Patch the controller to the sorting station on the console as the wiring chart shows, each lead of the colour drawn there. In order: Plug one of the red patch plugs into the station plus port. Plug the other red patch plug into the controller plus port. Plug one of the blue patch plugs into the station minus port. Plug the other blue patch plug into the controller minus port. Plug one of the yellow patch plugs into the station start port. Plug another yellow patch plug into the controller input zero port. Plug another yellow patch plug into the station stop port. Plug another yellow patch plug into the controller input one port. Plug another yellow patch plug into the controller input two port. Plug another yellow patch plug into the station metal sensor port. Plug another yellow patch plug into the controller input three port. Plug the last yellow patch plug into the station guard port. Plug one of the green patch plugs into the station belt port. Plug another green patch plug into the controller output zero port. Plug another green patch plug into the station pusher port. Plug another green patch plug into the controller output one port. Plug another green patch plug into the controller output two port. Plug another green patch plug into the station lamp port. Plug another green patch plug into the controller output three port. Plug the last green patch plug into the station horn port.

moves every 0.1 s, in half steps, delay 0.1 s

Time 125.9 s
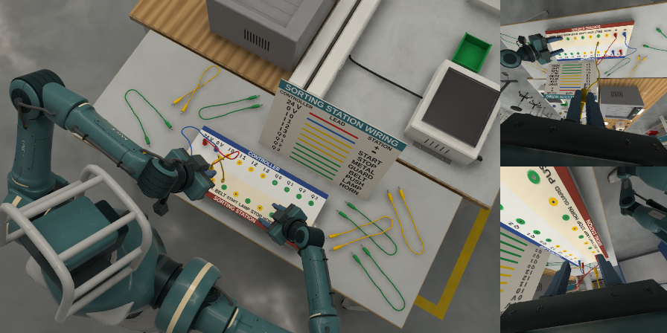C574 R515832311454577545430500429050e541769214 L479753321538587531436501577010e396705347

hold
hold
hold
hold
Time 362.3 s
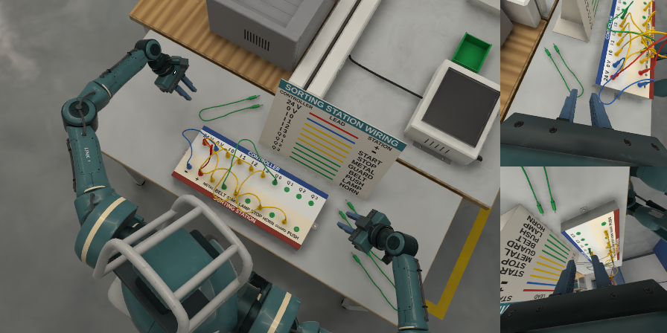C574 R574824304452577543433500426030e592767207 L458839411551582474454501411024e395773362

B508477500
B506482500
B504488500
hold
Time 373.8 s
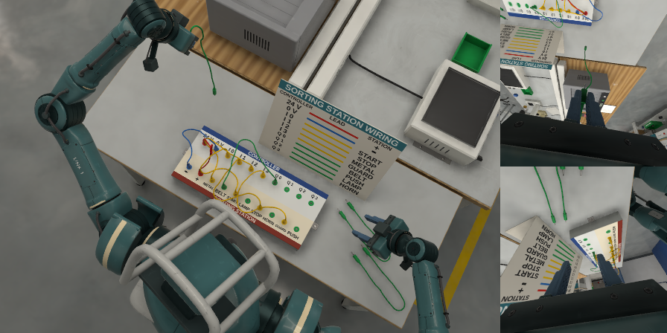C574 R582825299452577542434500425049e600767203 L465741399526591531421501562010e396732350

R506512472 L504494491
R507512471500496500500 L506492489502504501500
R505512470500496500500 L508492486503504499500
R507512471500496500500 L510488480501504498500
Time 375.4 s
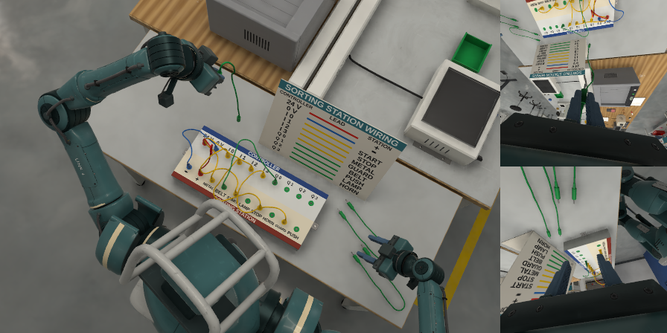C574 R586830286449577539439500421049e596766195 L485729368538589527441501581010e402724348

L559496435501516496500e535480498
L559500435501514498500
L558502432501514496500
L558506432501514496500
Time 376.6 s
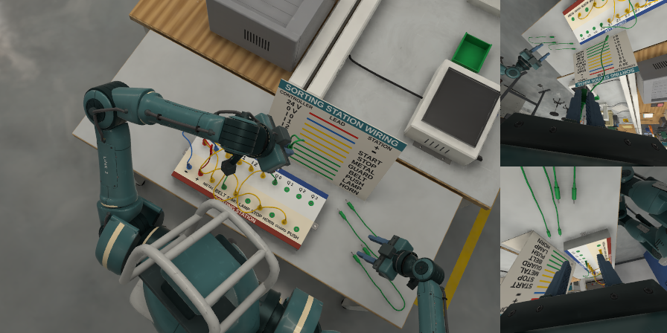C574 R586830286450577539438500421049e596766195 L526736325549586515470501595010e433712344

L552526447500512500500e551492483
L550526448500510500500
L547524449501510498500
L543524454501510498500
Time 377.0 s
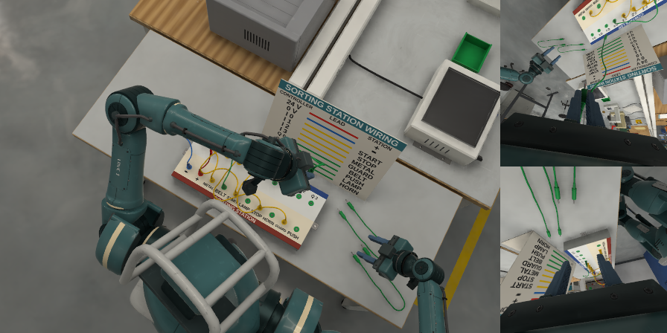C574 R586830286450577539439500421049e596766195 L536741315550586512476501597010e442711342

L539526459500508500500
L532524465500506500500
L528520470498506499500
L524516477498506499500
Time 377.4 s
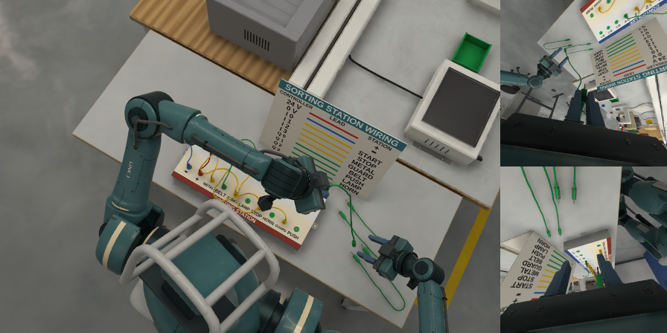C574 R586830286450577539438500421049e596766195 L544747306550586509482500598010e451712339

L520512482e518498487
L516510485501504498500
L512508485
L509508488500502500500
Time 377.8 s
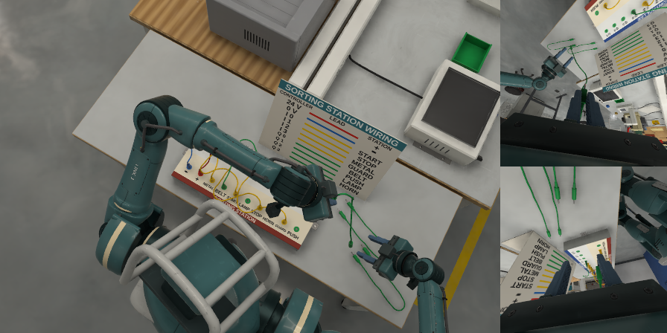C574 R586830286450577539438500421049e596766195 L548749302551586507485501599010e456712337

L507506492
L506504496
hold
L500502500
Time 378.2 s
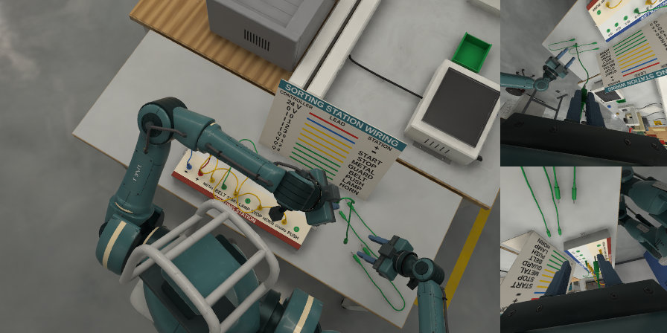C574 R586830286450577539438500421049e596766195 L550750301551586507486501599010e458713336

hold
hold
hold
hold
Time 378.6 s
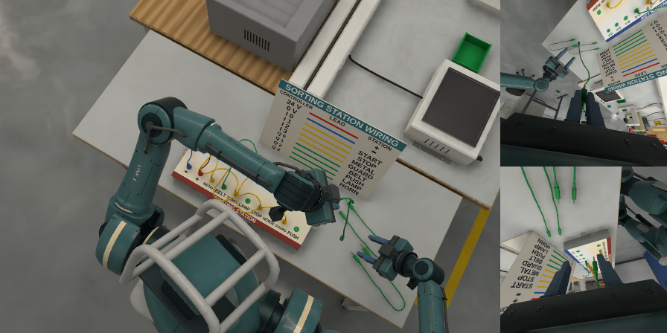C574 R586830286450577539438500421049e596766195 L550751301551586507486501599010e458713336

hold
hold
hold
hold
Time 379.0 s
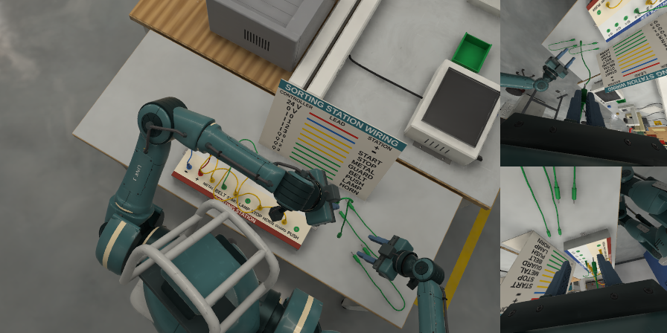C574 R586830286450577539438500421049e596766195 L550751301551586507486501599010e458713336

hold
hold
hold
hold
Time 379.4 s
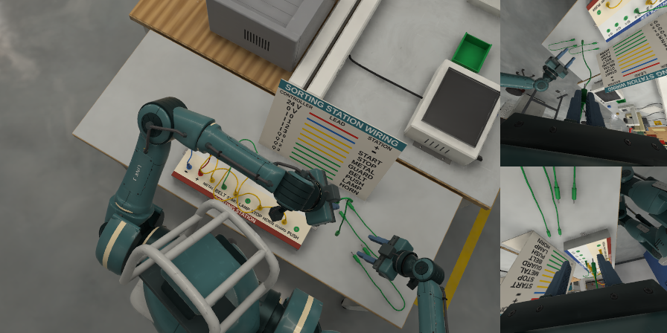C574 R586830286450577539439500421049e596766195 L550751301551586507486501599010e458713336

hold
hold
hold
hold
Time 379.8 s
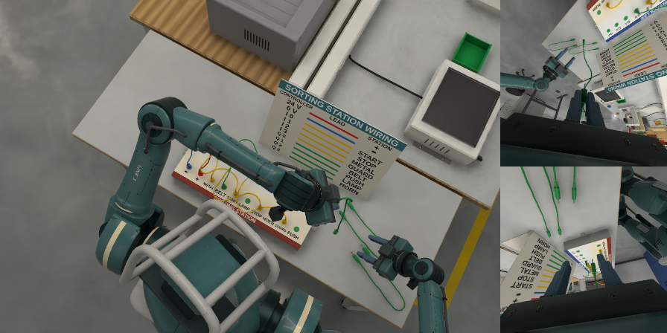C574 R586830286450577539439500421049e596766195 L550751301551586507486501599010e458713336

hold
hold
hold
hold
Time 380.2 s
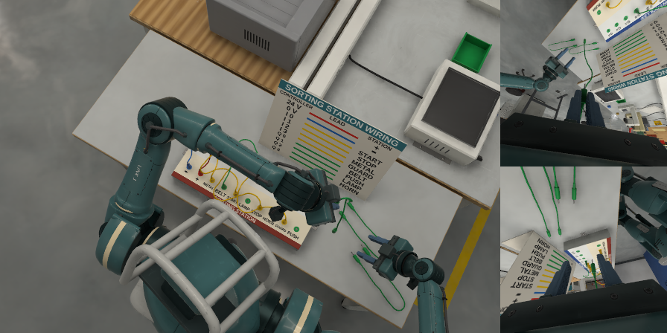C574 R586830286450577539439500421049e596766195 L550751301551586507486501599010e458713336

hold
hold
hold
hold
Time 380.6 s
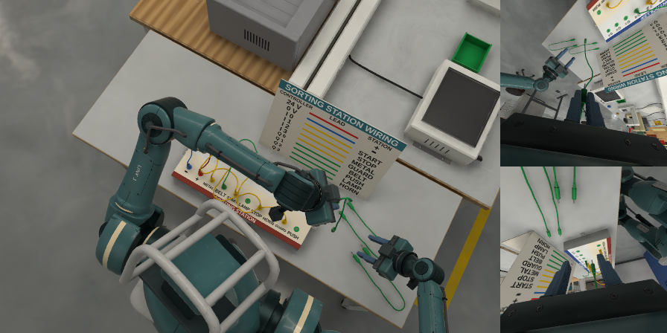C574 R586830286450577539438500421049e596766195 L550751301551586507486501599010e458713336

hold
hold
hold
hold
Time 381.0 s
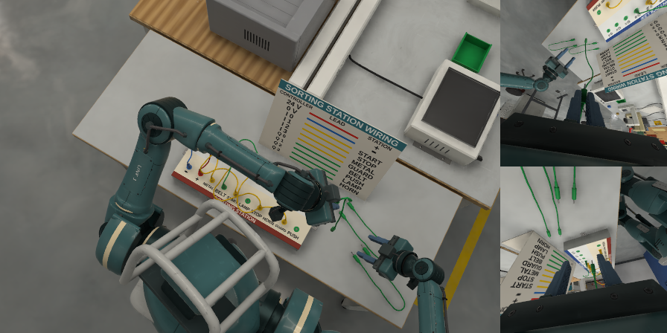C574 R586830286450577539438500421049e596766195 L550751301551586507486501599010e458713336

hold
hold
hold
hold
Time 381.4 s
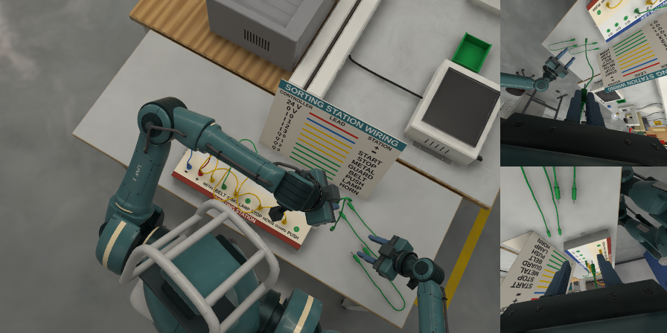C574 R586830286450577539438500421049e596766195 L550751301551586507486501599010e458713336

hold
hold
hold
hold
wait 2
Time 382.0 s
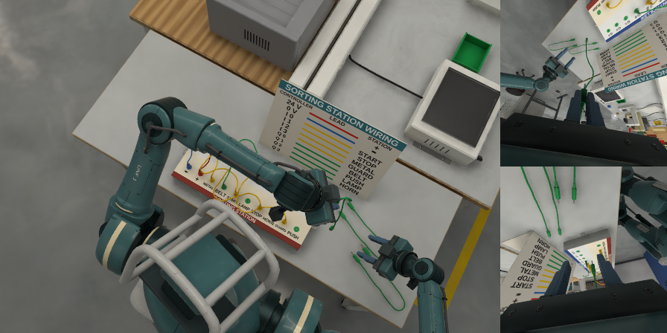C574 R586830286450577539438500421049e596766195 L550751301551586507486501599010e458713336

hold
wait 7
R492502503500498500484
R484504509
R474506518500498500500
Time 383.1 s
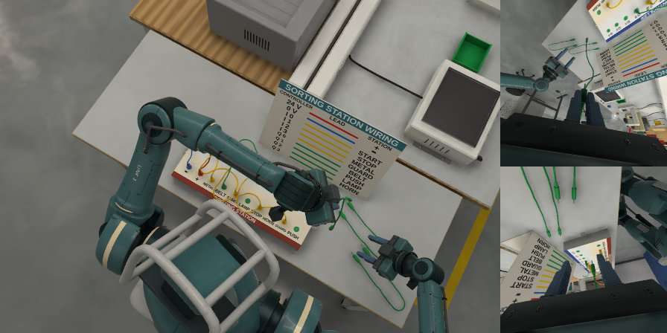C574 R585830286449577539439500421044e597766195 L550751301551586507486501599010e458713336

R466506523500498500500
R458508525500496500500 L500500500500502500500
R458510527500496500500
R457510529500496500500
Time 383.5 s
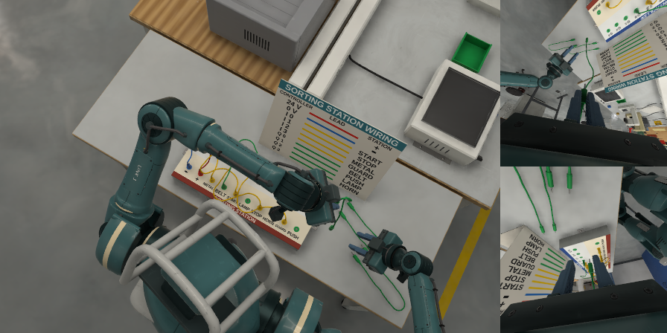C574 R578832290449577538441500420033e598767199 L550751301551586506486501599010e458713336

R460508527500496500500
R461506524
R464504523
R469502520
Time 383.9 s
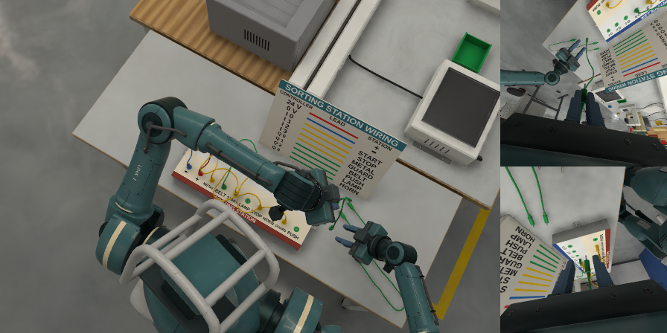C574 R568834297448577536443500418033e601770206 L550751301551586506487501599010e458713336

R474500518
R482500513
R488500508
hold
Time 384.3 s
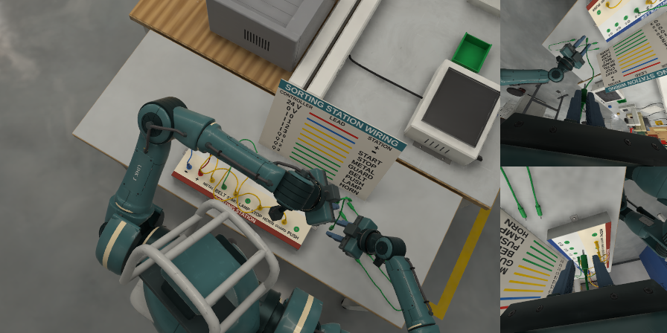C574 R563834300448577536443500418033e602771209 L550751301551586506487501599010e458713336

hold
hold
R500500500500500500467
hold
hold
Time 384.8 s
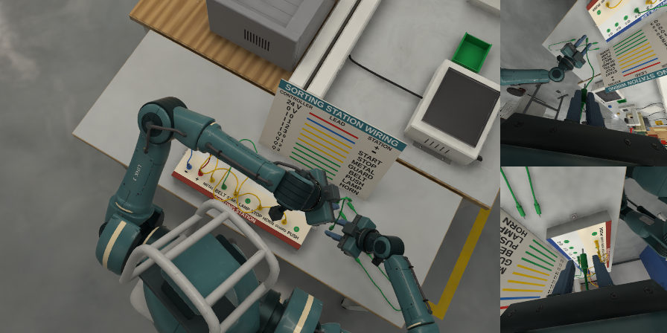C574 R562834300447577536443500418033e602771209 L550751301551586506487501599010e458713336

hold
hold
hold
hold
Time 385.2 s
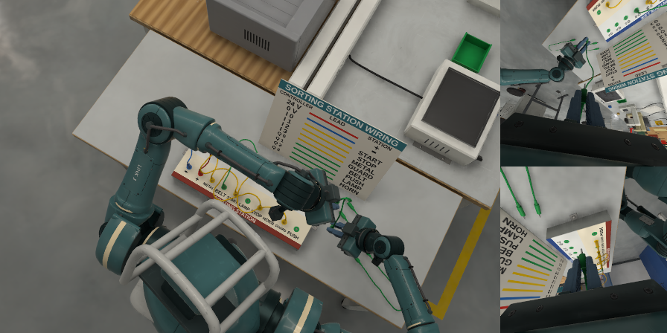C574 R562834300447577536443500418011e602771209 L550751301551586506487501599010e458713336

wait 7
L498506499500498500500
L496512500
R499502504500498500500 L489522502500496500500
R498504512 L483532504499494502500
R493506523500496500500e508500531 L479542505499492502500
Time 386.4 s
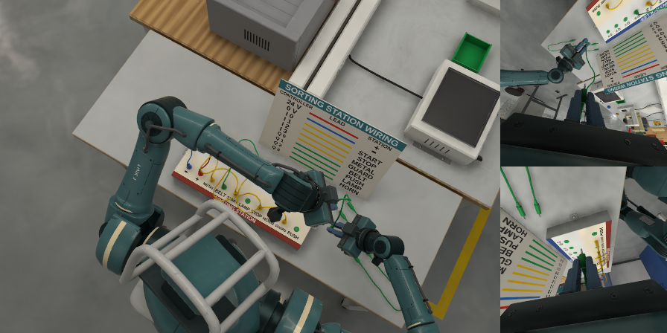C574 R562834301447577536443500418011e602771210 L548753301551586507485501599010e457713337

R492508533500494500500 L475552503499492502500
R489510541500492500500 L473558505499490504500
R487512546500492500500 L473558505500490504500
R486514548500492500500 L473558505501490503500e490502503
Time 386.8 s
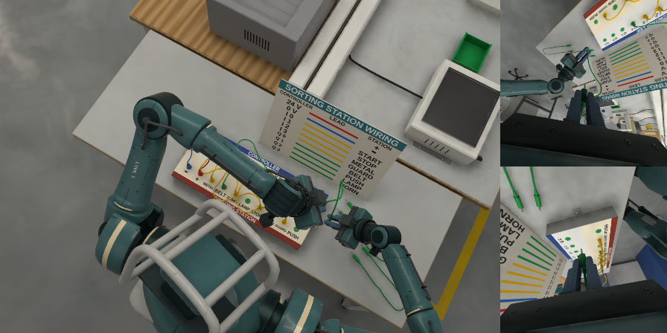C574 R560836309445577533448499415011e604773222 L542766302548587510477501597010e455714340

R483514549500492500500 L473560503499490502500e491502501
R479514545500492500500e501508558 L473558503499490504500
R476514542501494498500 L473556505499490504500
R471516538501496498500 L474556505499492502500
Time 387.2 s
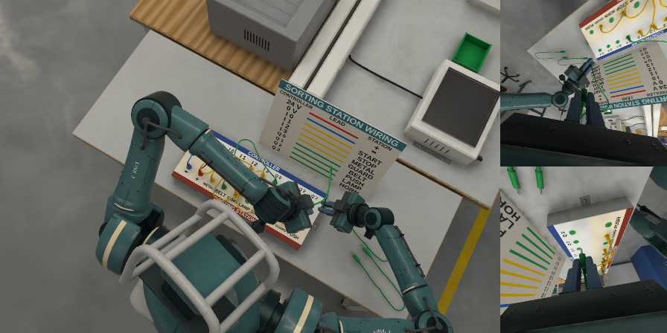C574 R556839318443577530453499412011e604775232 L537777303546588513471501596010e454714340

R464516533500496500500 L474556505499492502500
R462516533 L479552505499492504500
R460514532502498501500 L481550504499492504500
R461514530500498500500 L484550503499492502500
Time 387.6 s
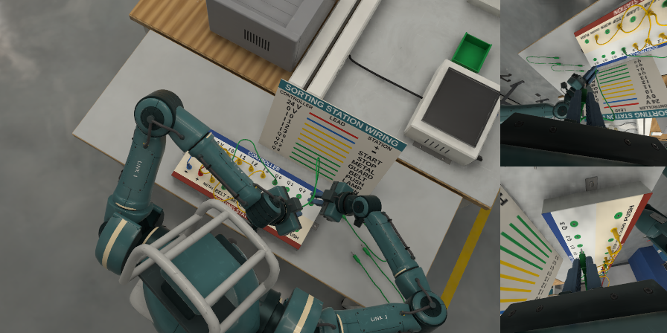C574 R549842325443577528455499411011e603778242 L532789304543589516465501594010e455716342

R461516530500498500500e489506545 L482548502499494502500
R461518530500498500500 L482548502499494504500
R463518529500498500500 L484548503499494502500e513510499
R467522524500498500500 L484550503499494502500e514512497
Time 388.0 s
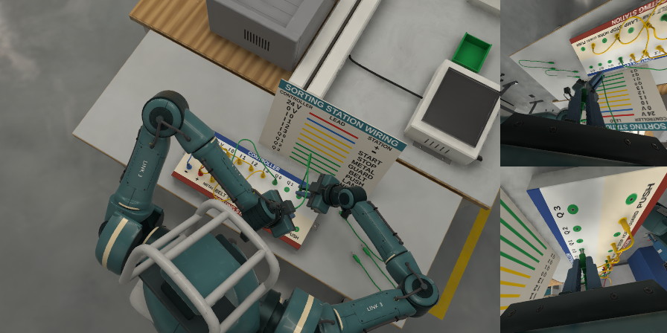C574 R540846332442577527457499410011e600780252 L529800304541590517460501592010e458719343

R471524519 L484550503499494502500e516516502
R478528513500498500500 L483550504499494504500e519520505
R486530510 L485548505499494504500e519520505
R493526506 L486546503499494502500e518522505
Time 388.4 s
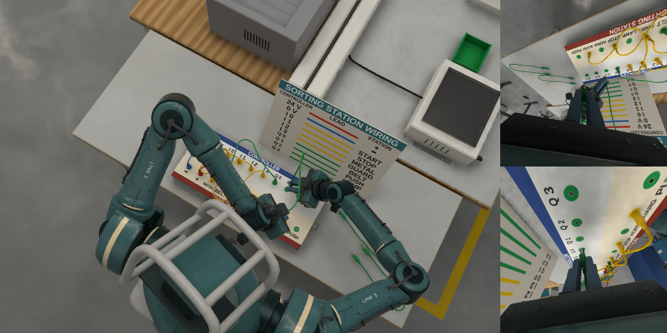C574 R534851336442577526458499409011e597784259 L525811305538590518456501590010e462722343

R497522503 L484544503499494502500e516522504
R500516500 L484538503499494502500e514520503
R500508500 L489530502499496502500e514516503
L493522502
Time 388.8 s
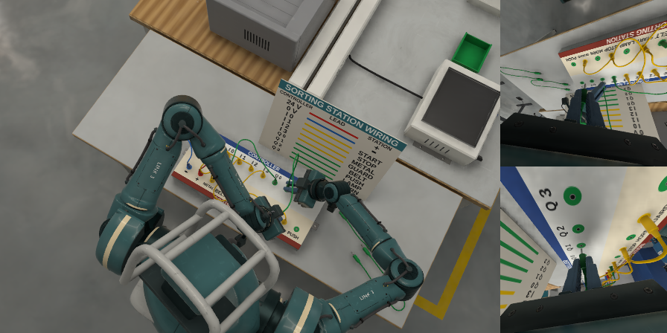C574 R533856337442577526458499409011e596787260 L522820306536591519452501587010e465727344

R500502500 L497514503500498500500
L497506501
hold
hold
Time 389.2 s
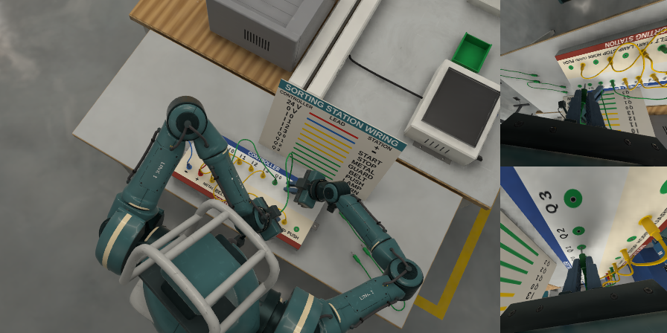C574 R533857337442577526458499409011e596787260 L521824306535591520450501587010e467729344

hold
hold
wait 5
R499500497
R499502497
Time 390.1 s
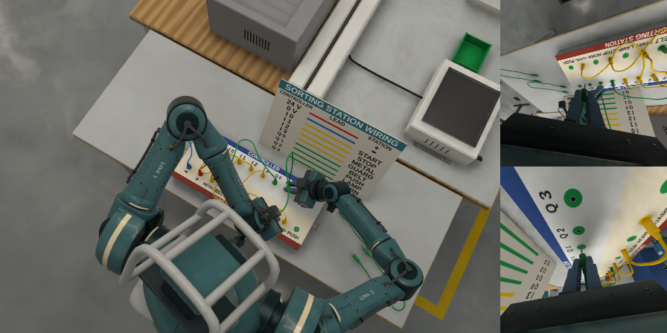C574 R533857337442577526458499409011e596787260 L521824306536591520450501587010e467729344

R501504498
R501506498
R500508500
R499510502
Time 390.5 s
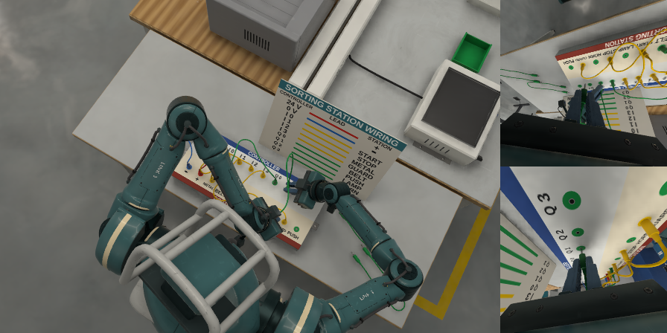C574 R533857337442577526458499409011e595788260 L521824306536591520450501587010e467729344

R500510500
R500508500500500500500
hold
hold
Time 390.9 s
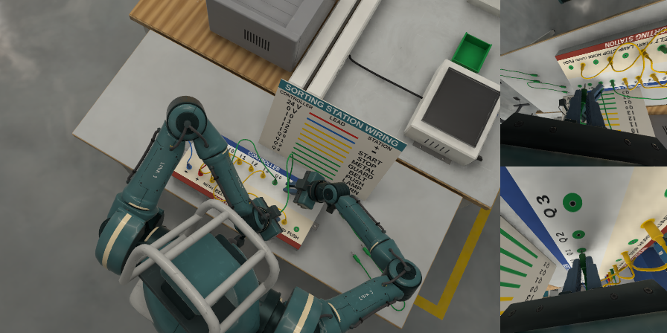C574 R532859337441577527458500409011e595788260 L521824306536591520450501587010e467729344

hold
R501506498
R501510498
R501512498
R501512498
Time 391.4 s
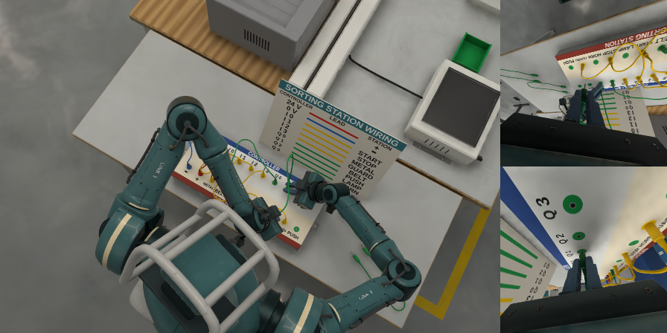C574 R532859337441576527458500409011e595789260 L521824306536591520450501587010e467729344

R501514498
R499518497
R499520497
R499518497
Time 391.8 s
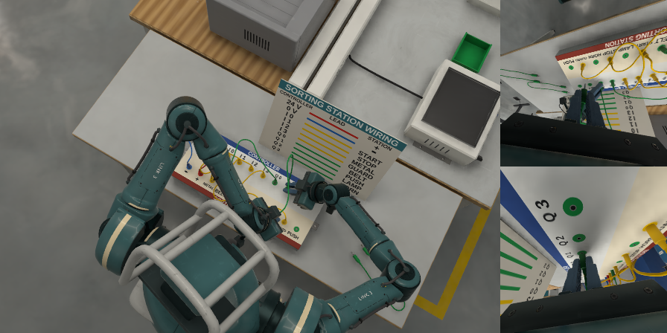C574 R532860337441576527458500409011e595790260 L521824306536591520450501587010e467729344

R499514497
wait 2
R501508498
R501504498
R501500498
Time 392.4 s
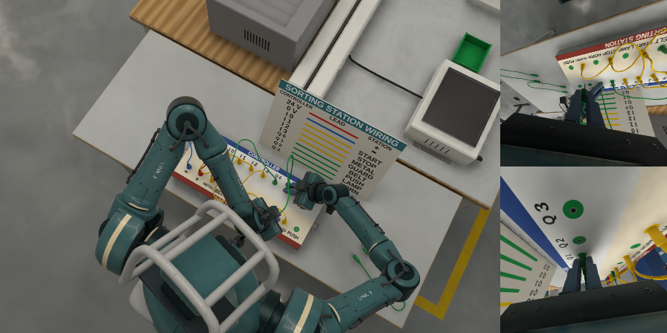C574 R532861337441576527458500409011e595790260 L521824306536591520450501587010e467729344

R499496497
R499494497
hold
hold
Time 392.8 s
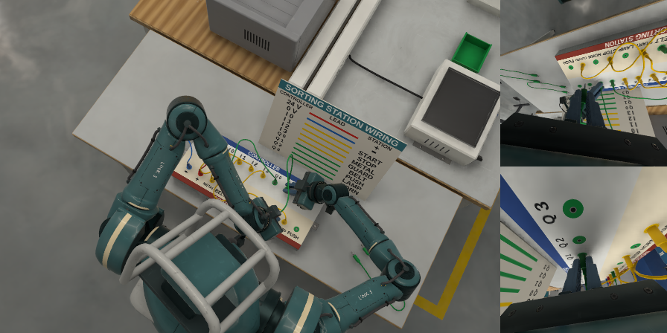C574 R532861337442577527458500409011e595790260 L521824306535591520450501587010e467729344

R501496498500500500520
hold
R501498498
hold
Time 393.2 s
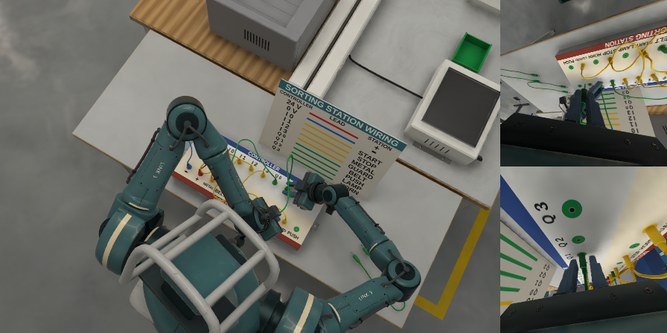C574 R533860336442577527458500409031e595789260 L521823306536591520450501587010e467729344

hold
hold
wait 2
R505498498499500497500
R514496492498500495500
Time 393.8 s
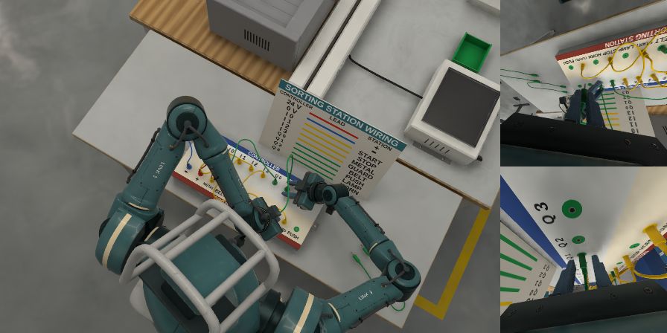C574 R533861336442577527458500409031e595790260 L521824306535591520450501587010e467729344

R524492488495500492500e510476497
R534492483492500486500e512468496
R542492480491500479500e511464498
R547494477488500476500e511462500
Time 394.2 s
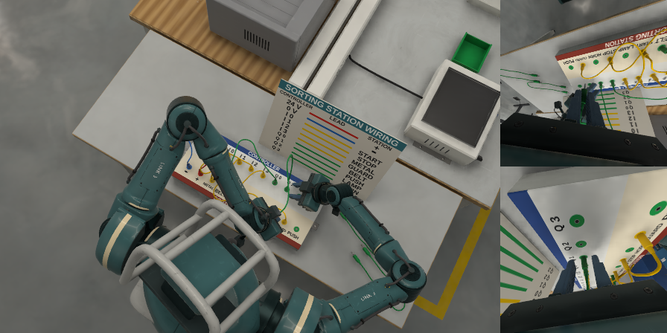C574 R540859333451584523458500409031e597783259 L521824306535591520450501587010e467729344

R549494478487500474500e507462505
R549494478485500471500e503462508
R549494478485500471500
R549494478485500471500
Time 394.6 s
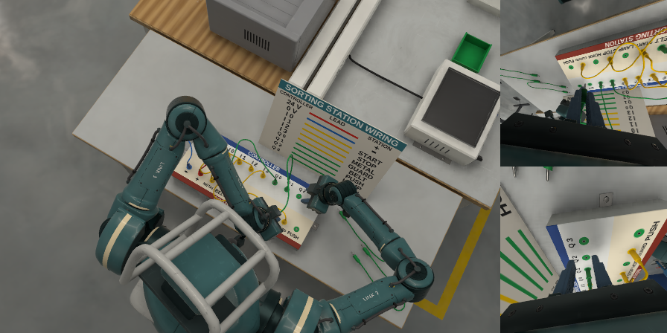C574 R550857328470594514458500409031e599775260 L521824306535591520450501587010e467729344

R550492476485500471500
R550490476485502471500
R553490473487508474500
R556488472489516479500e505472493
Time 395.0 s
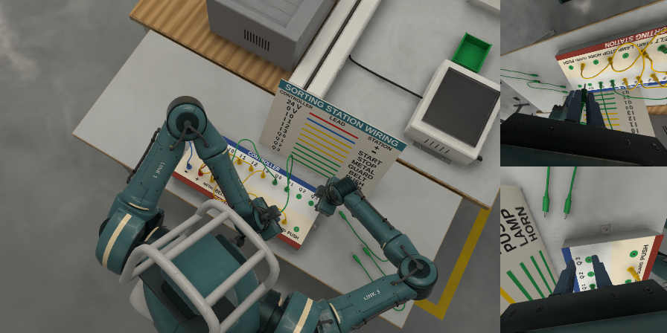C574 R560856324488599506456500410031e599771261 L521824306535591520450501587010e467729344

R558488471489524483500
R557488468490530488500
R558488466491534490500
R558488464491534490500
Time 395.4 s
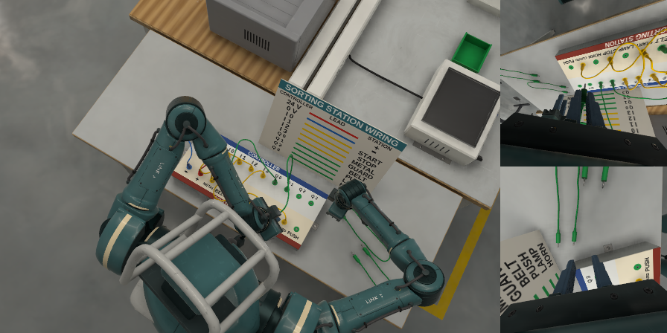C574 R574853317501600498437499422031e601766256 L521823306536591520450501587010e466729344

R554490469493534491500
R545492477492536493500 L500502500
R532494482491536495500 L507506498501498498500
R521496489493536495500e499492502 L516512497502496494500
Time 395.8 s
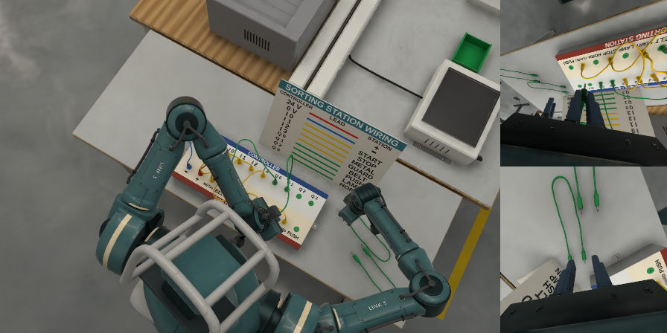C574 R583851312505600492421499439031e602765251 L521824306536591520450501587010e466729344

R514498492493536495500 L526520495506494489500
R509498493493536495500 L533528491509492486500
R507500492493536497500 L540532490512492485500
R508500495492536499500 L545532489511492483500e555548478
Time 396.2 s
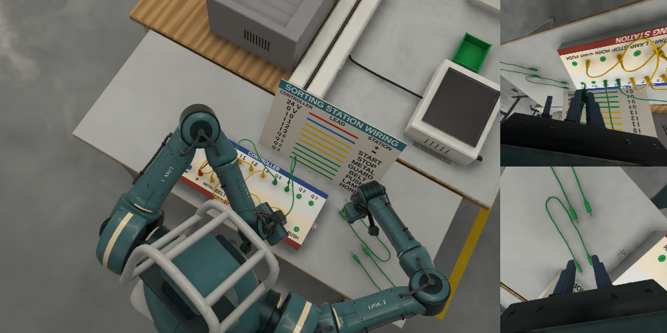C574 R587850310505599485406500466031e602764252 L528830304542586528445500584010e477736340

R507500494492536499500 L543532488511490483500e545564487
R507500494493536497500 L538534491510490485500e538574491
R507500494494536500500 L531534491509494486500e527574495
R508498497494536500500 L526534493507496488500e517570500
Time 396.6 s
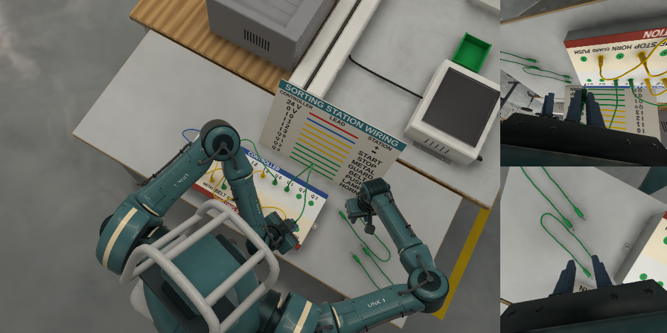C574 R588850309502598479401500490031e602764254 L536836302549579536440500580010e484747338

R507502494494536500500 L516538497e507568505
R507500494493536502500 L510538502501498498500e498564510
R508500495493536502500e501500503 L507538503e494562511
R506500496493536502500e499508502 L505538504e490560509
